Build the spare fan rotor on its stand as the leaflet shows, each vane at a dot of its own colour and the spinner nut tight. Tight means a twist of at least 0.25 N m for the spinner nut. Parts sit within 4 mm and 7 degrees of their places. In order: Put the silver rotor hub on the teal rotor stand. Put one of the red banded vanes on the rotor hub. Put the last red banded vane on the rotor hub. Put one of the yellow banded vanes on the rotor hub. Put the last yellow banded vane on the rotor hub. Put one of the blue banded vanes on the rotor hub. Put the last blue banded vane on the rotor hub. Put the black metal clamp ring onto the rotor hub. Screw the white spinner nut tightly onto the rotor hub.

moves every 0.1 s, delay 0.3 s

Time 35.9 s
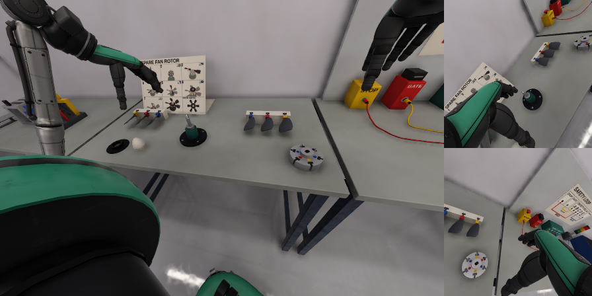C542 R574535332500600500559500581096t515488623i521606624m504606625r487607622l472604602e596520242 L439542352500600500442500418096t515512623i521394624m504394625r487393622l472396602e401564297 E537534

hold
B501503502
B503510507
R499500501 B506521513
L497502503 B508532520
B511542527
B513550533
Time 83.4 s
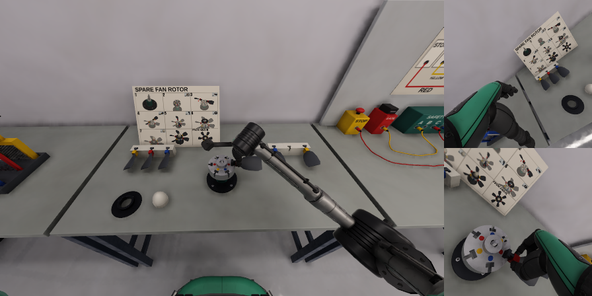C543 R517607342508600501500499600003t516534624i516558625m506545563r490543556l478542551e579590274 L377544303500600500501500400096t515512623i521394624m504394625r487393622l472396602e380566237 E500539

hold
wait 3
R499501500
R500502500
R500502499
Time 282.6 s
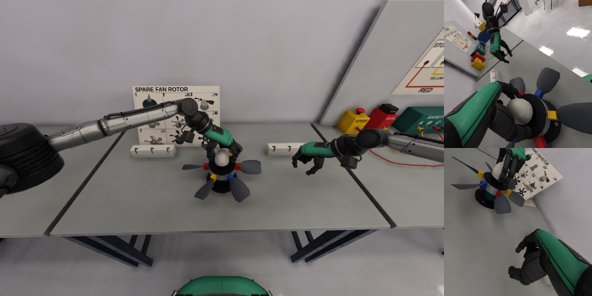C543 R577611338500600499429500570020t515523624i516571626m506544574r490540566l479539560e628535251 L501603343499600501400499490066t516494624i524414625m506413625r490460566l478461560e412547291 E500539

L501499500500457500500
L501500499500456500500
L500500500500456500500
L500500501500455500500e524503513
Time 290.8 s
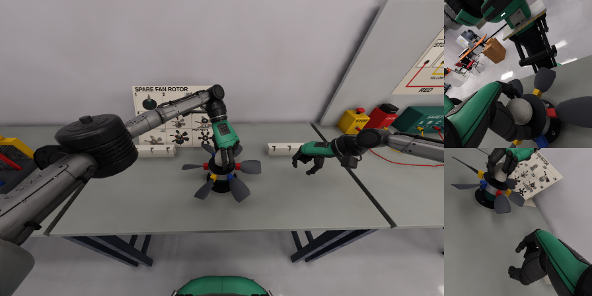C543 R577611338500600499429500570020t515523624i516571626m506544574r490540566l479539560e628535251 L501603342501600500456501590066t516494625i524413626m506414626r490459559l478460554e446548300 E500539

Lr500500502
hold
Ll501500501
L500498500500493500500
L500497500500485500500l500500501
L500498500500473500500e467502497
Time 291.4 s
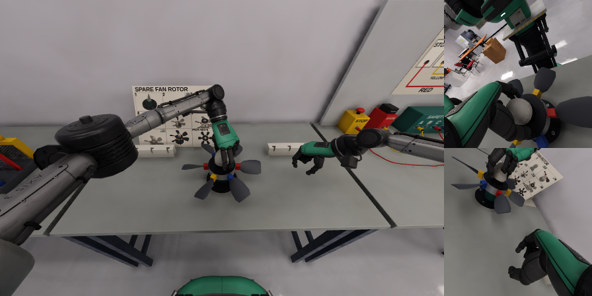C543 R577611338500600499429500570020t515523624i516571626m506544574r490540566l479539560e628535251 L501603342501600500456501590066t515494625i524413626m506413626r490460565l478461558e446548300 E500539

L500499500500464500500
L499500499500458499500
L499499499500457499500
L500499499500457499500e456499486
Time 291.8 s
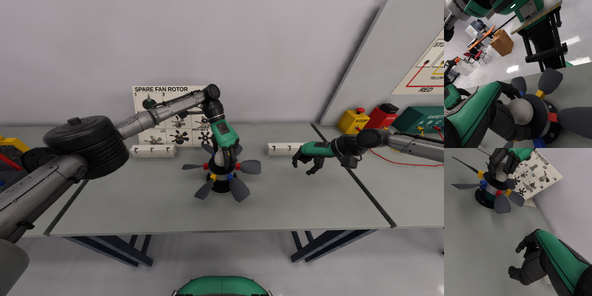C543 R577611338500600499429500570020t515523624i516571626m506544574r490540566l479539560e628535251 L501603342500600500439500579066t515494625i524413626m506413626r490460566l478461559e439549299 E500539

L501499500500457499500
L500500500500457499500
L500500499500457500500
L500499499500457500500e478484490
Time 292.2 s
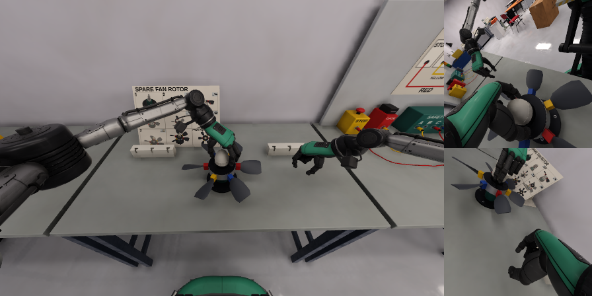C543 R577611338500600499429500570020t515523624i516571626m506544574r490540566l479539560e628535251 L501603342500600500405500531066t515494625i524413626m506413626r490460566l478461559e421550295 E500539

L500499499501457499500
L500499500501457499500
L500500499500457500500
L501500500499457500500
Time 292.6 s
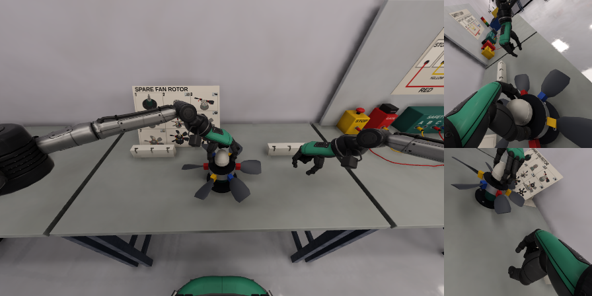C543 R577611338500600499429500570020t515523624i516571626m506544574r490540566l479539560e628535251 L501603342499600500405499470066t515494625i524413626m506413626r490460566l478461559e410546290 E500539

L501500500500457500500
L501500500500457500500e520502511
L500499500500457501500
L500499501500457501500
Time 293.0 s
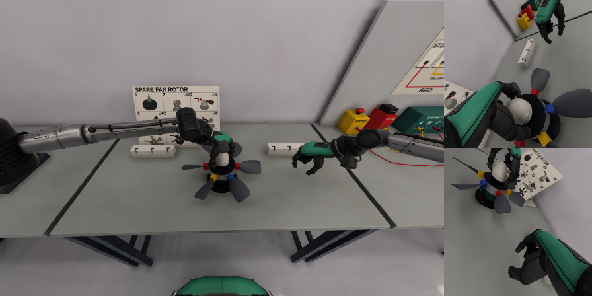C543 R577611338500600499429501570020t515523624i516571626m506544574r490540566l479539560e628535251 L501603342500600500439500421066t515494625i524413626m506413626r490460566l478461559e408543289 E500539

L500500500500456501500e535505514
L500501500500456501500
L500501500499457501500
L500501499499457501500e540508509
